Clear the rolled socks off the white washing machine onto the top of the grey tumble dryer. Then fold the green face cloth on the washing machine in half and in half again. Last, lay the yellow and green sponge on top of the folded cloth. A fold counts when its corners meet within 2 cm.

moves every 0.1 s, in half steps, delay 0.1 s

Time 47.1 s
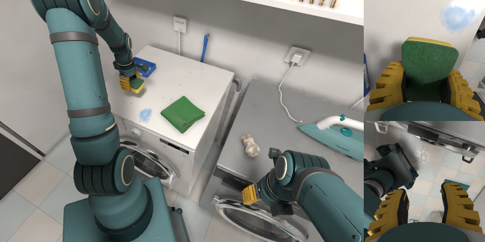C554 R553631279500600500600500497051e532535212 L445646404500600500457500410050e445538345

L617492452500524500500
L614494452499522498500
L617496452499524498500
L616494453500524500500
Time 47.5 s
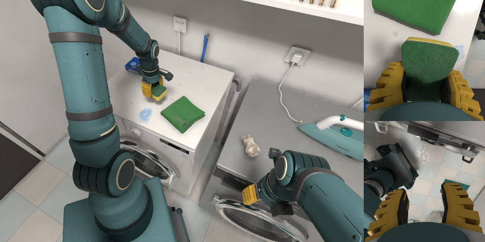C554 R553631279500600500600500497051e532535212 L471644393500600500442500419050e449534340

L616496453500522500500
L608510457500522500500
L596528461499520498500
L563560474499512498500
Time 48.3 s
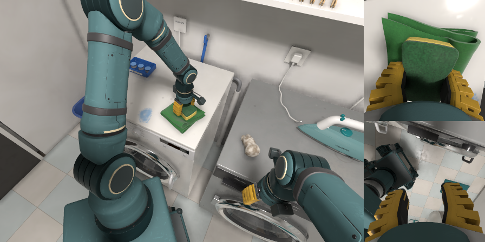C554 R553631279500600500600500497051e532535212 L502661381500600499426500433050e465541349

hold
L498500501500502500500
hold
hold
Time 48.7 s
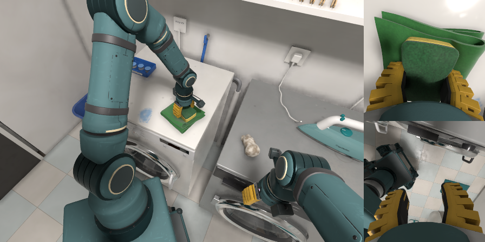C554 R553631279500600500600500497051e532535212 L502663381500600500426500433050e467543351

L502500499500500500531
hold
L500500500
hold
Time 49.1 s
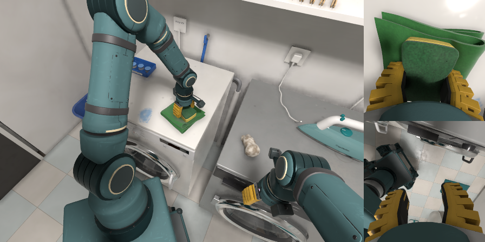C554 R553631279500600500600500497051e532535212 L502663381500600500426500433057e467543351

hold
hold
L500494500
L500466500
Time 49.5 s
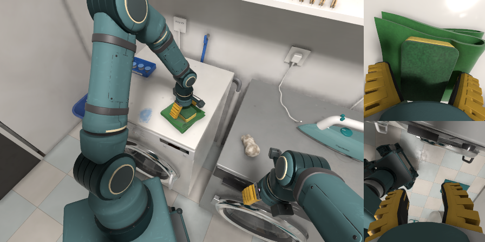C554 R553631279500600500600500497051e532535212 L502663381500600500426500433081e466544351

L500438500
L496424495
L492424486
L484422472
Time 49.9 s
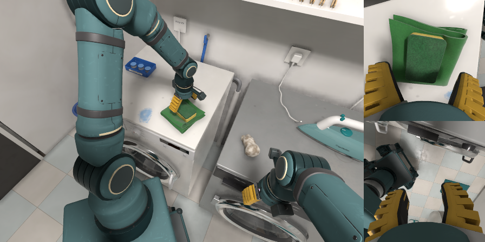C554 R553631279500600500600500497051e532535212 L501649380500600500426500433081e461538345

L475420458
R499500498 L469424451
L469432451
L481462469
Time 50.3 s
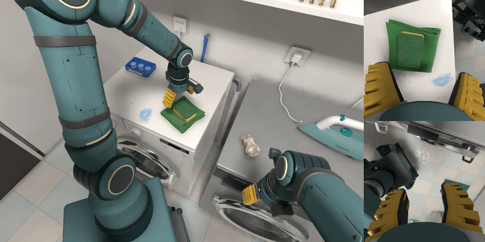C554 R553631279500600500600500497051e532535212 L496632371501600500426501433081e450528330

L493488488
L500502500
hold
hold
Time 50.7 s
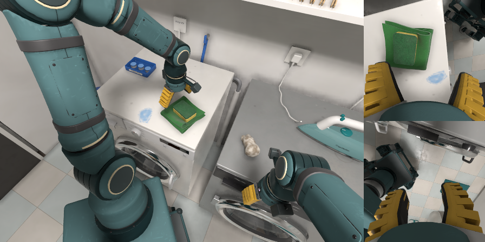C554 R553631279500600500600500498051e532535212 L494629368500600500426500433081e446526324

hold
hold
hold
hold
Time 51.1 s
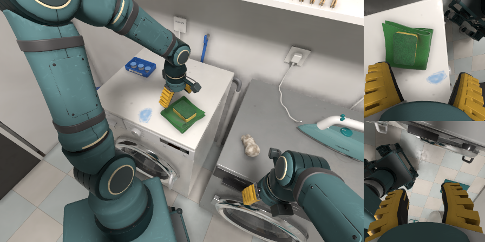C554 R553631279500600500600500498051e532535212 L494629368500600500426500433081e447526324

hold
hold
hold
hold
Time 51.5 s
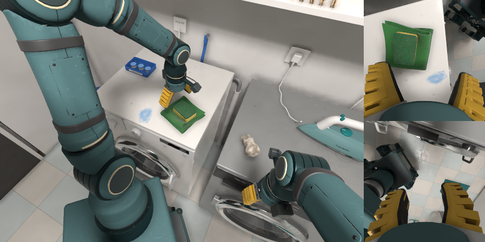C554 R553631279500600500600500498051e532535212 L494629368500600500426500433081e447526324

hold
hold
hold
hold
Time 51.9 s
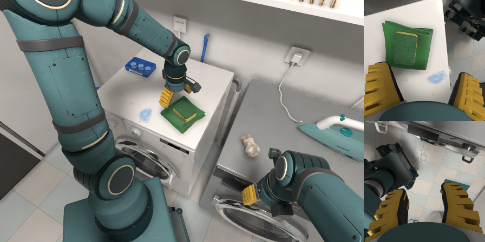C554 R553631279500600500600500498051e532535212 L494629368500600500426500433081e447526324

done
